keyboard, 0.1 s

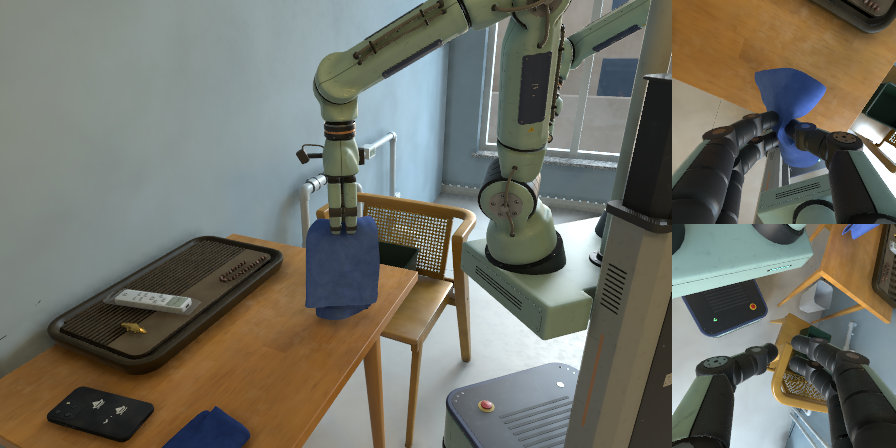R 521 391 1386, -43 86 -27, -90 -39 18, 16, tips 0 -19 176, 15 19 178, -15 19 178. L -1 405 920, 0 100 0, -2 0 100, 5, tips 0 12 177, 15 -15 178, -15 -16 178. Camera 1384, -1 41 91, 100 4 0

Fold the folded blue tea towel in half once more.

R> x1 L> d3 r2 s7 q4 x5
